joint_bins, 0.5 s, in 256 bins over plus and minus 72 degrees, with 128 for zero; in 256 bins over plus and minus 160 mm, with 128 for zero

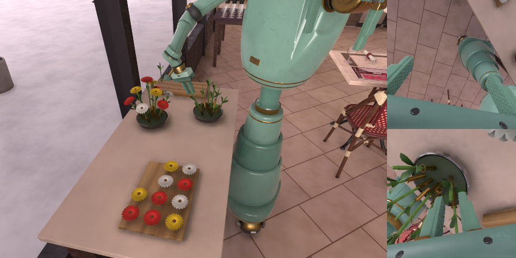R joints 40 48 -74 89 107 -85 31, 318 -241 942, -32 27 -91, 40 -83 -39, 22. L joints 5 136 0 117 161 -90 46, 312 386 1394, 0 0 -100, 0 -100 0, 110. Torso joints 548. Base. Camera 817 686 1551, -38 -68 -63, -87 49 0

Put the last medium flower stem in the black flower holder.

130 131 129 130 132 125 128 51 128 128 128 128 128 128 128 255 128 128 128 128
